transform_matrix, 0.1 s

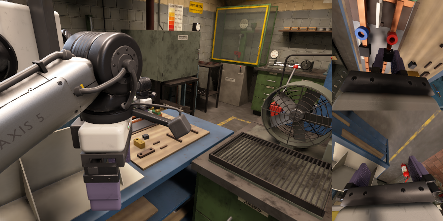R 346 -357 298, 0 0 -100, 0 -100 0, 94. L 342 403 78, 0 0 -100, 67 -74 0, 22. Base. Camera 411 -615 510, 5 93 -37, 100 -5 3
right matrix: 1.000 0.001 0.000 0.346 0.001 -1.000 -0.002 -0.357 0.000 0.002 -1.000 0.298; gripper: 0.094
left matrix: 0.744 0.669 -0.001 0.342 0.669 -0.744 -0.004 0.403 -0.003 0.002 -1.000 0.078; gripper: 0.022
base: 0.000 0.000 0.000

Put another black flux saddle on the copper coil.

right matrix: 1.000 0.001 0.001 0.347 0.001 -1.000 -0.001 -0.357 0.001 0.001 -1.000 0.299
left matrix: 0.743 0.669 0.000 0.341 0.669 -0.743 -0.003 0.403 -0.003 0.002 -1.000 0.073; gripper: 0.016
